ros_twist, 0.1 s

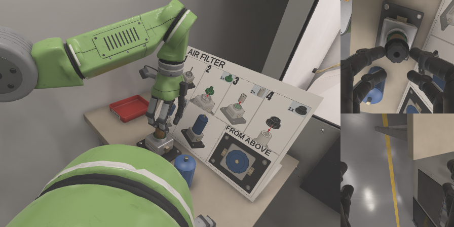R 442 -117 997, 34 8 -94, 92 21 34, 126, tips 18 -74 147, 18 74 147, -18 74 147, -18 -74 147. L 560 202 1004, 0 0 -100, 87 50 0, 31, tips 18 23 147, 18 -23 147, -18 -23 147, -18 23 147. Base. Camera 360 -178 1338, 40 71 -58, 90 -43 8

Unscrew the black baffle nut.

right_twist: {linear: {x: 0.000, y: 0.000, z: 0.000}, angular: {x: 0.00, y: 0.00, z: 0.00}}
right_gripper: {position: 0.126}
right_thumb: {thumb_x: 0.000, thumb_y: 0.000, thumb_z: 0.000}
right_index: {index_x: 0.000, index_y: 0.000, index_z: 0.000}
right_middle: {middle_x: 0.000, middle_y: 0.000, middle_z: 0.000}
right_ring: {ring_x: 0.000, ring_y: 0.000, ring_z: 0.000}
left_twist: {linear: {x: -0.036, y: -0.006, z: 0.000}, angular: {x: 0.00, y: 0.00, z: -2.04}}
left_gripper: {position: 0.031}
left_thumb: {thumb_x: 0.000, thumb_y: 0.000, thumb_z: 0.000}
left_index: {index_x: 0.000, index_y: 0.000, index_z: 0.000}
left_middle: {middle_x: 0.000, middle_y: 0.000, middle_z: 0.000}
left_ring: {ring_x: 0.000, ring_y: 0.000, ring_z: 0.000}
cmd_vel: {linear: {x: 0.000, y: 0.000}, angular: {z: 0.00}}
